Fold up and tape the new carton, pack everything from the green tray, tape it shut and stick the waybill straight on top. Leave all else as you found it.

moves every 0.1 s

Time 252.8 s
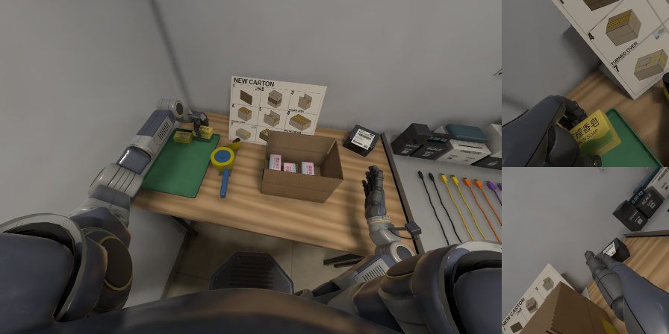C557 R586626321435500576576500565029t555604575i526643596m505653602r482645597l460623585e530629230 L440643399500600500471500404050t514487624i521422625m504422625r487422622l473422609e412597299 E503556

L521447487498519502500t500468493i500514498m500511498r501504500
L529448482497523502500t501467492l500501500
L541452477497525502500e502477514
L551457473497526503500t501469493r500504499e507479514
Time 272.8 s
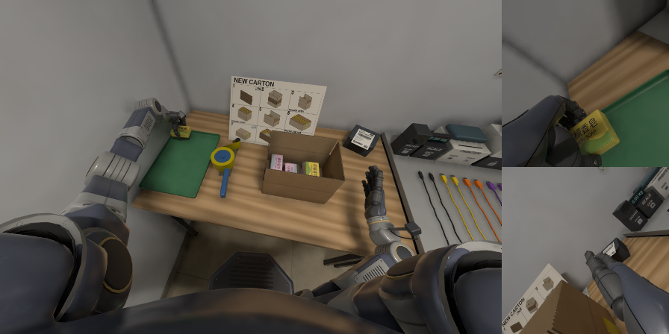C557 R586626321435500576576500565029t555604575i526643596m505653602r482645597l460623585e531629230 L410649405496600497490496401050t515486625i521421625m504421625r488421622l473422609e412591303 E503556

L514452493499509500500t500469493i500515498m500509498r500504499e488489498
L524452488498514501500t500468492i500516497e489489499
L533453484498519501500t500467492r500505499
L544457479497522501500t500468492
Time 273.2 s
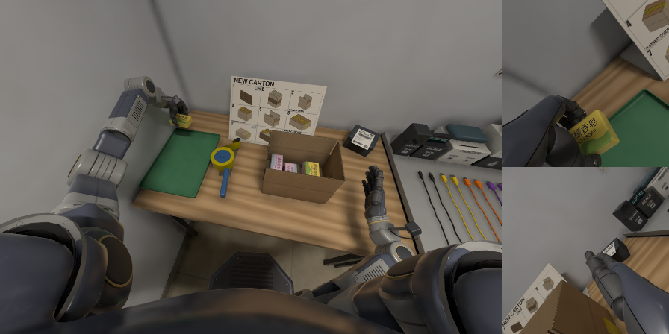C557 R586626321435500576576500565029t555604575i526643596m505653602r482645597l460623585e531629230 L419629400494600496470494405049t515485625i521421625m504421625r487421622l473422609e407587302 E503556

L552462476497523502500r500504500
L559469474497524502500t500470493i500515498
L564474473497525501500e509492510
L569479470497526501500t499472493i500514498r501504499e513492512
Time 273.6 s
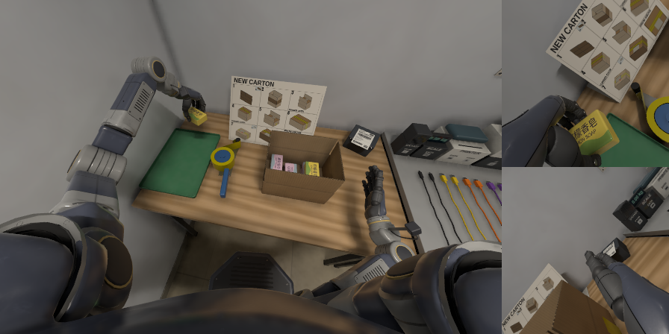C557 R586626321435500576576500565029t555604575i526643596m505653602r482645597l460623585e530629230 L444615390489599495439490422049t515485625i521421625m504421625r487421622l473422609e408584304 E503556

L572484468496526501500t499473494m500508498e519494514
L572489467496526501500i500513498e524495516
L571491467497526502500t499474494e528495516
L569493468497525502500r500503500e532495516
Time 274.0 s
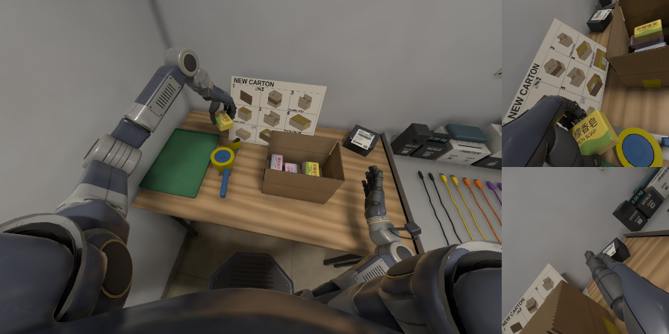C557 R586626321435500576576500565029t555604575i526643596m505653602r482645597l460623585e530629230 L475610376484599496414484452049t515486624i521421625m504421625r488421621l473422609e417582310 E503556

L567496470497524501500e536494516
L564497471497524501500e539493515
L561497472497523501500e540492512
L556498473498521501500e541492510
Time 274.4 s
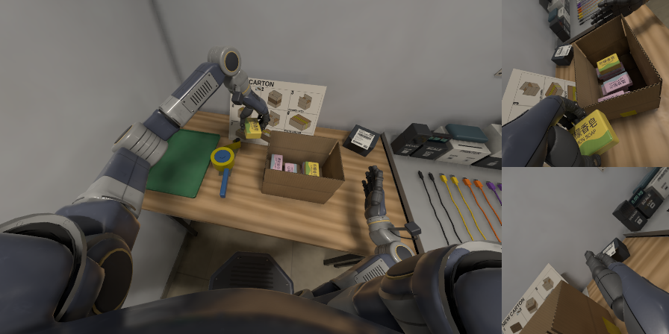C557 R586626321435500576576500565029t555604575i526643596m505653602r482645597l460623585e530629230 L503609364481598497403481487050t515486624i521421625m504421625r487421622l473422609e434579317 E503556

L551499475498519501500t500473494e540491507
L547499478498517501500e541490505
L543499480499515500500e537492502
L536500482499509500500
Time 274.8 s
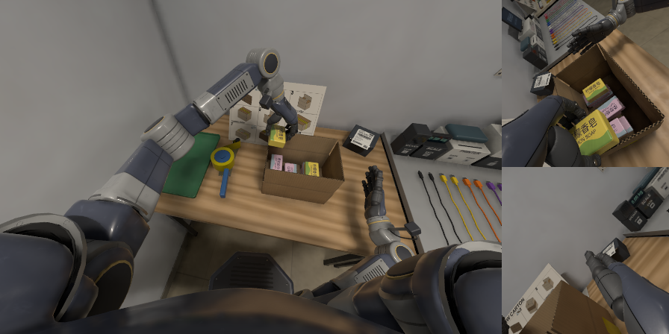C557 R586626321435500576576500565029t555604575i526643596m505653602r482645597l460623585e530629230 L524609355479598500403479514049t515486624i521421625m504421625r487421622l473422609e451575319 E503556

L527500486500503500500
L514499491
hold
L499499499
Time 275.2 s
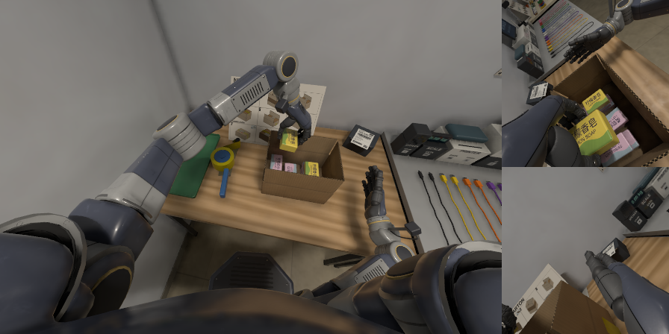C557 R586626321435500576576500565029t555604575i526643596m505653602r482645597l460623585e530629230 L532609351478598501404479517049t515486624i521421625m504421625r487421622l473422609e457574319 E503556

hold
L499501499
L499509499
L498520499
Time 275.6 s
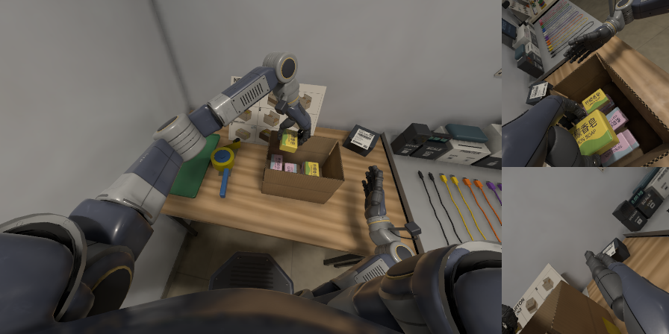C557 R586626321435500576576500565029t555604575i526643596m505653602r482645597l460623585e530629230 L532611351479598501404479517049t515486624i521421625m504421625r487421622l473422609e457576319 E503556

L497532500
L497542500
L496545499e496520494
L496543498e496518494
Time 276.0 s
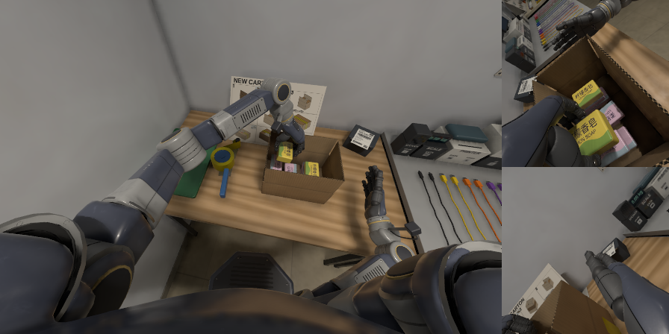C557 R586626321435500576576500565029t555604575i526643596m505653602r482645597l460623585e530629230 L531628352478598500404479517049t515486624i521421625m504421625r487421622l473422609e455584316 E503556

L496534499e498514495
L496526500
L497521500
L499519498
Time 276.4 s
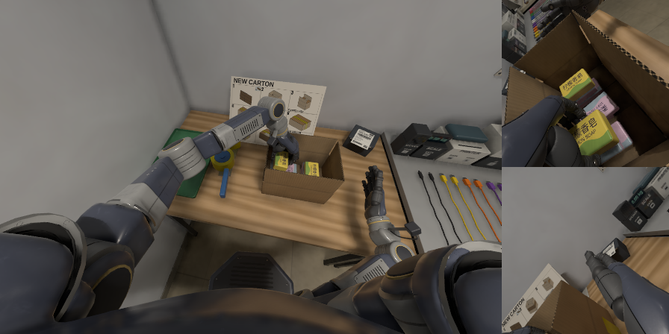C557 R586626321435500576576500565029t555604575i526643596m505653602r482645597l460623585e530629230 L530641352479598500404479517049t515486624i521421625m504421625r487421622l473422609e454590314 E503556

L500514498
L499509499
L499504499
hold
